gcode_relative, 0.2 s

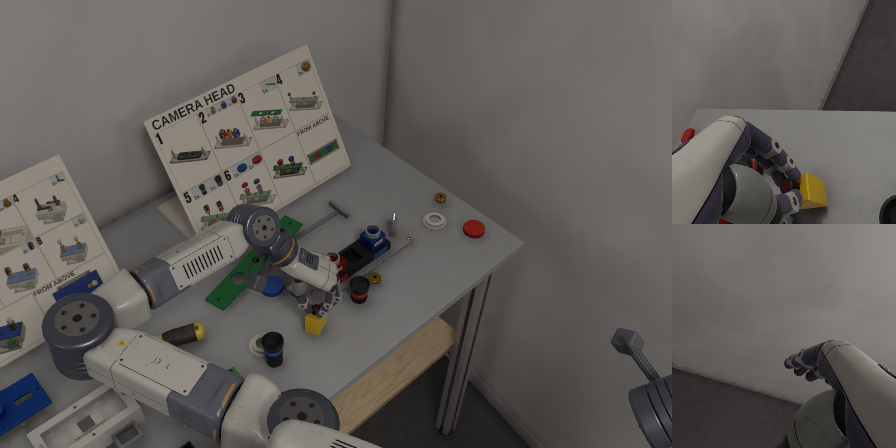R 519 42 274, 0 0 -100, 100 0 0, 96, tips 15 -12 123, 21 106 124, 4 106 125, -13 107 122, -28 104 102. L 186 553 69, 0 0 -100, -93 37 0, 7, tips 16 -33 124, 24 -54 125, 6 -57 126, -10 -40 63, -21 -39 57. Base. Camera -17 -206 1097, 21 67 -72, 95 -30 0

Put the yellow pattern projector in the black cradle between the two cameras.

T2 G91 G1 X4.8 Y4.7 Z21.8 A0.0 B-0.1 C5.5 S0.0
T2 M100 (middle) 0.4 1.2 -0.4
T2 M100 (ring) 0.0 0.1 -2.3
T2 M100 (little) 0.7 -0.1 -2.4
